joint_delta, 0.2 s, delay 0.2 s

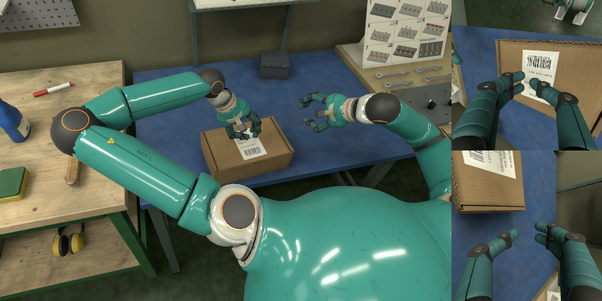R joints 85 41 -31 137 52 -99 66, 458 1 1026, 60 48 -64, 65 18 74, 26, tips 0 -22 146, 12 21 146, -12 21 147. L joints 130 98 -95 131 120 -56 -18, 407 169 985, 11 -48 -87, -29 82 -49, 7, tips 0 13 146, 12 -11 147, -12 -11 147. Torso joints 400. Base. Camera -160 256 1608, 63 -2 -78, 0 -100 3

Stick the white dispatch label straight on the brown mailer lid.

R500500500500500500500501t500500500i500500500m500499500 L454490482510454547498501t500500500i500500499m500500499 B500500500
